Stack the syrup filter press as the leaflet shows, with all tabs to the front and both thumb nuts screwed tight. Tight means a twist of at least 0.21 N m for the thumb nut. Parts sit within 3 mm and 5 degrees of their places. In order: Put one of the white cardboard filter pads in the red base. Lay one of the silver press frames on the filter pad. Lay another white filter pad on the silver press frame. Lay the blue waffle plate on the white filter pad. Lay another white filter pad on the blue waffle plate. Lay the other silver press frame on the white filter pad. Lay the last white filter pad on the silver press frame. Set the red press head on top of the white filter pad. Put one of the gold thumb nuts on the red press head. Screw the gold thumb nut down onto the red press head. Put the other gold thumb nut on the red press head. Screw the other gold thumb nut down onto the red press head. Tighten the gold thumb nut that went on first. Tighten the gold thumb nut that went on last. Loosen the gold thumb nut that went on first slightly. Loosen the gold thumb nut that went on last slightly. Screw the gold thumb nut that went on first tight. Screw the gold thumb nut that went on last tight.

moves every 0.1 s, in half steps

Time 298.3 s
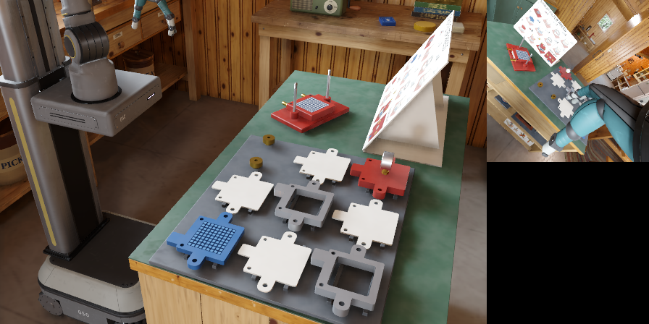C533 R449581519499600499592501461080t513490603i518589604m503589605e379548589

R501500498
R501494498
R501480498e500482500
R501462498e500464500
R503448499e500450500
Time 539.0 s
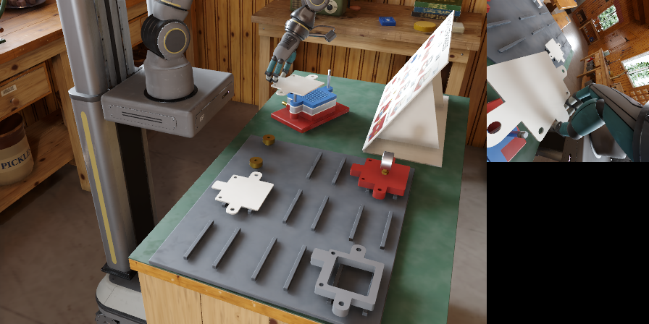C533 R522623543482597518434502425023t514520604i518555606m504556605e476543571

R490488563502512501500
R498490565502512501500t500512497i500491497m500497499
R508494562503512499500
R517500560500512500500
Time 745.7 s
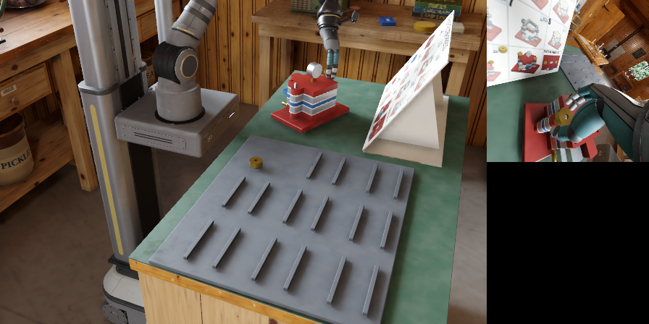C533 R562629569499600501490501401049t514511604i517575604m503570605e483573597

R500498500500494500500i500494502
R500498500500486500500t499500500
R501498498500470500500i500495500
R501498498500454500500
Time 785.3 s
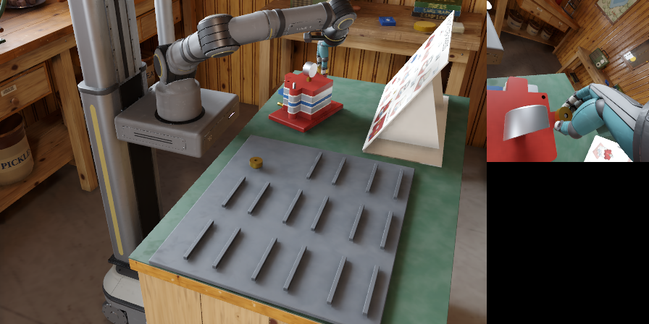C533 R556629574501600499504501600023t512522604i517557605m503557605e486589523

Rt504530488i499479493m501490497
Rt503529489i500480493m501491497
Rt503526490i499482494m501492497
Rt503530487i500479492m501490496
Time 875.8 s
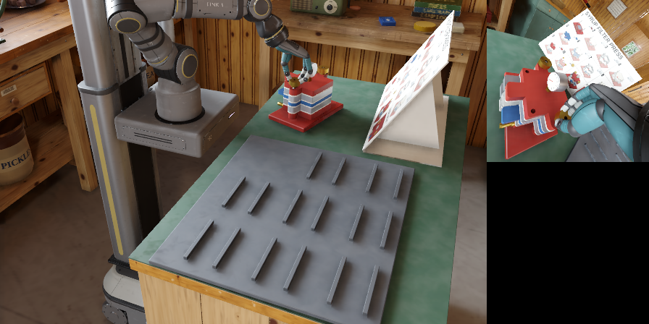C533 R535626550499600499600501491015t514525604i517551605m503555605e432576528

hold
hold
hold
hold
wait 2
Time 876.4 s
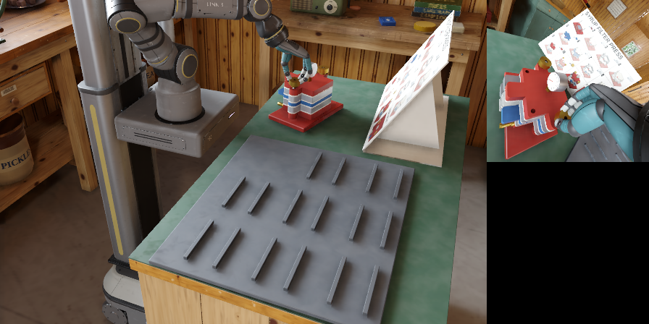C533 R535626550499600499600501491015t515525604i517551605m503555606e432576528

hold
hold
hold
hold
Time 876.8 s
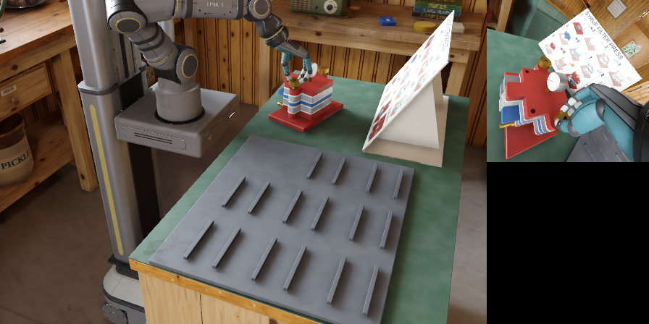C533 R535626550499600499600501491015t515525604i517551605m503555606e432576528

Rt500515496
Rt499514496
Ri500492497
Rt499512497i500493498
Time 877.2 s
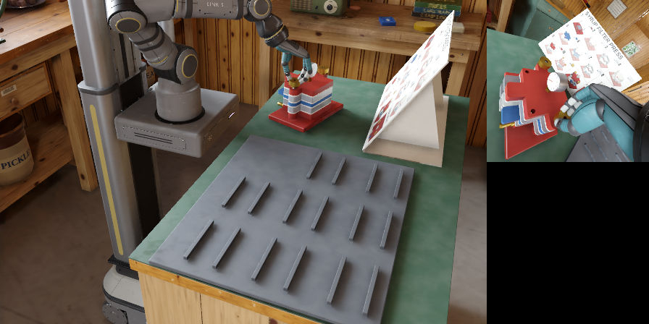C533 R535626550499600499600501491015t515525604i518551605m503555606e432576528

Rt499511497i500494498m501493497
Rt499509498i500495499m501494498
Rt500504499i500498499m500498499
Rt500499500i500501500m499500500
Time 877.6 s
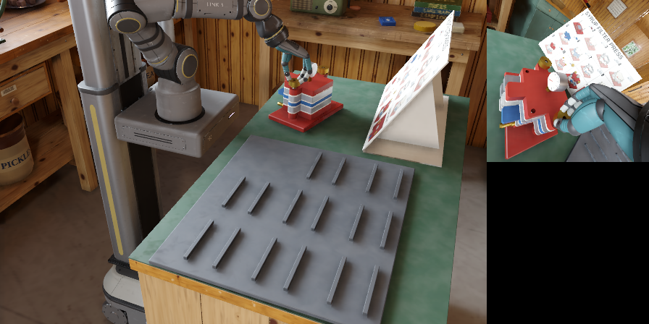C533 R535626550499600499600501491016t516524605i518551605m503555606e432576528

Rm500501500
Rt499499499i500502500m500503500
R501500498t499499500i500503500m500504500
Rt499496500i500506500m500506500
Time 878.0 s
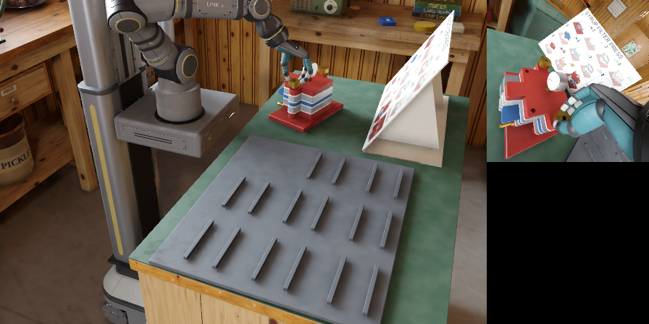C533 R535626549499600499600501491021t515522605i518554605m503558606e432576528

Rt498490499i500511500m500509499
Rt498489499i500511500m500509499
Rt498492500m500506499
Rt499497500i500504500
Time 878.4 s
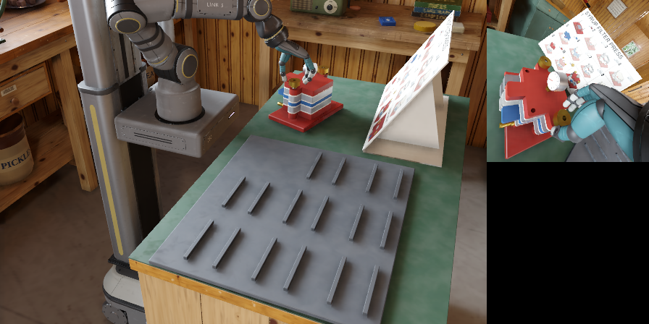C533 R535626549499600499600501491041t514512604i518565605m503567605e432576528

hold
hold
hold
hold
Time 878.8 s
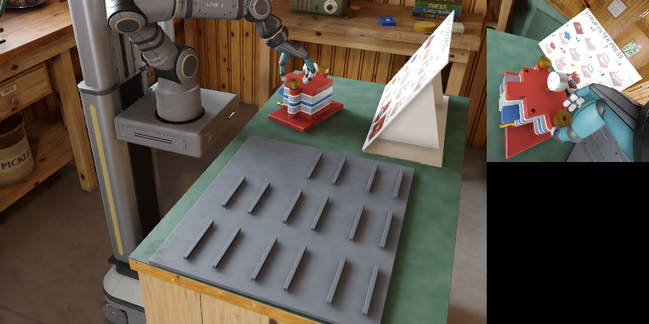C533 R535626550499600499600501491042t513512604i518566605m503567605e432576528

hold
hold
hold
hold
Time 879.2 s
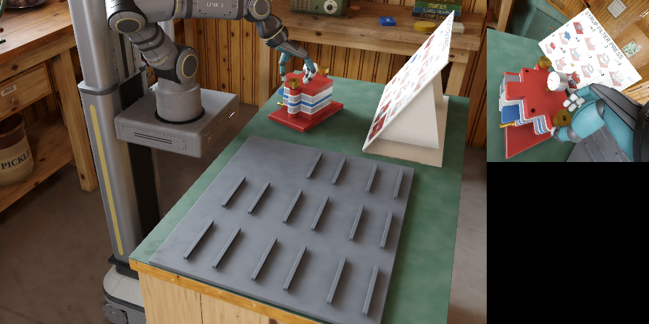C533 R535626550499600499600501491042t513512604i518566605m503567605e432576528

hold
hold
hold
hold
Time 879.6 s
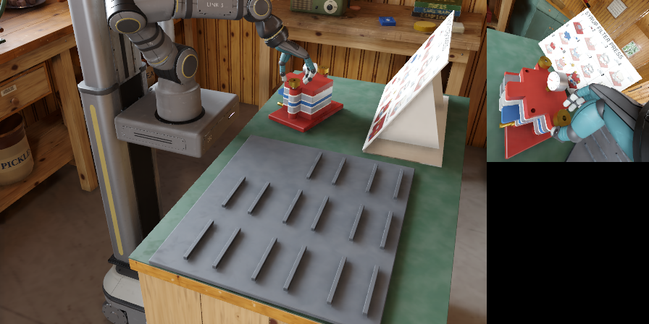C533 R535626550499600499600501491042t513512604i518566605m503567605e432576528

hold
hold
hold
hold
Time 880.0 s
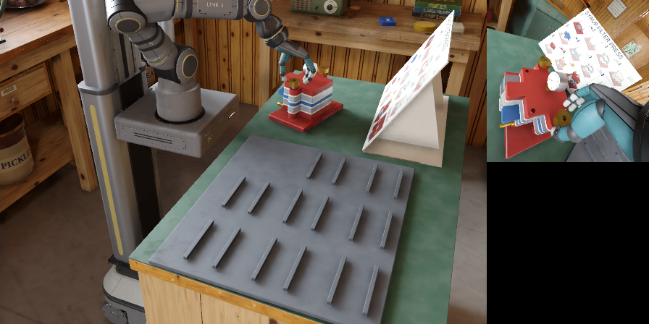C533 R535626550499600499600501491042t513512604i518566605m503567605e432576528

hold
hold
hold
hold
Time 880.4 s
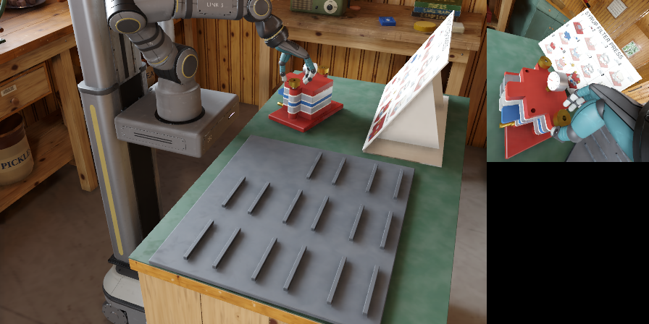C533 R535626550499600499600501491042t513512604i518566605m503567605e432576528

hold
hold
hold
R499504497
R498508495
